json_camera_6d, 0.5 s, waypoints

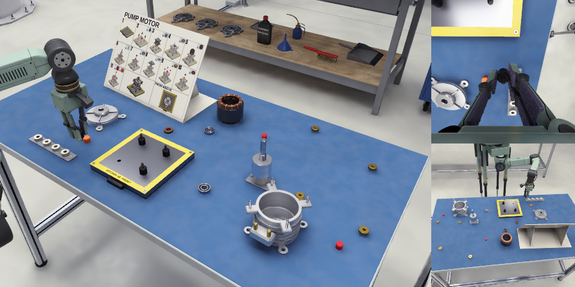R -404 -36 1209, 0 79 61, -57 50 -65, 20. Base. Camera 796, 0 -79 -61
{"arm": {"position": [-0.404, -0.036, 1.209], "rotation": [0.819, 0.351, -0.455, -0.574, 0.502, -0.647], "gripper": 0.020}, "base": [0.000, 0.000, 0.000]}

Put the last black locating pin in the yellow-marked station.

{"arm": {"position": [-0.296, 0.005, 1.181], "rotation": [0.818, 0.346, -0.459, -0.574, 0.502, -0.646], "gripper": 0.012}, "base": [0.000, 0.000, 0.000]}
